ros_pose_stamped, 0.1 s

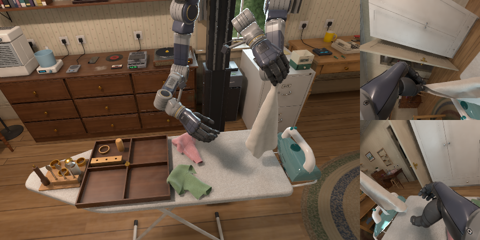R 490 -145 1072, 0 88 -48, 100 4 7, 60, tips 15 9 124, 21 84 125, 4 84 125, -12 85 122, -28 87 109. L 500 57 1269, 26 53 -81, -97 14 -22, 0, tips 14 -41 125, 23 -50 125, 4 -49 127, -13 -47 122, -28 -49 109. Base. Camera 1123 -302 1649, -77 3 -64, 8 100 -5
right_pose: {position: {x: 0.4905, y: -0.1451, z: 1.0717}, orientation: {x: -0.582, y: -0.632, z: -0.377, w: 0.346}}
right_gripper: {position: 0.0605}
right_thumb: {thumb_x: 0.0150, thumb_y: 0.0090, thumb_z: 0.1243}
right_index: {index_x: 0.0212, index_y: 0.0844, index_z: 0.1252}
right_middle: {middle_x: 0.0038, middle_y: 0.0844, middle_z: 0.1250}
right_ring: {ring_x: -0.0124, ring_y: 0.0845, ring_z: 0.1219}
right_little: {little_x: -0.0279, little_y: 0.0867, little_z: 0.1088}
left_pose: {position: {x: 0.5003, y: 0.0565, z: 1.2690}, orientation: {x: -0.645, y: 0.699, z: 0.110, w: 0.289}}
left_gripper: {position: 0.0000}
left_thumb: {thumb_x: 0.0145, thumb_y: -0.0405, thumb_z: 0.1254}
left_index: {index_x: 0.0229, index_y: -0.0496, index_z: 0.1255}
left_middle: {middle_x: 0.0041, middle_y: -0.0492, middle_z: 0.1267}
left_ring: {ring_x: -0.0127, ring_y: -0.0471, ring_z: 0.1218}
left_little: {little_x: -0.0280, little_y: -0.0491, little_z: 0.1095}
base: {forward: 0.0000, left: 0.0000, turn_left: 0.000}

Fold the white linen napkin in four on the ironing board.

right_pose: {position: {x: 0.4905, y: -0.1450, z: 1.0717}, orientation: {x: -0.582, y: -0.632, z: -0.377, w: 0.346}}
right_gripper: {position: 0.0602}
right_thumb: {thumb_x: 0.0153, thumb_y: 0.0091, thumb_z: 0.1240}
right_index: {index_x: 0.0211, index_y: 0.0847, index_z: 0.1251}
right_middle: {middle_x: 0.0039, middle_y: 0.0846, middle_z: 0.1248}
right_ring: {ring_x: -0.0124, ring_y: 0.0847, ring_z: 0.1219}
left_thumb: {thumb_x: 0.0165, thumb_y: -0.0617, thumb_z: 0.1177}
left_index: {index_x: 0.0202, index_y: -0.0384, index_z: 0.1211}
left_middle: {middle_x: 0.0045, middle_y: -0.0415, middle_z: 0.1231}
left_ring: {ring_x: -0.0127, ring_y: -0.0478, ring_z: 0.1218}
base: {forward: 0.0002, left: 0.0000, turn_left: 0.000}
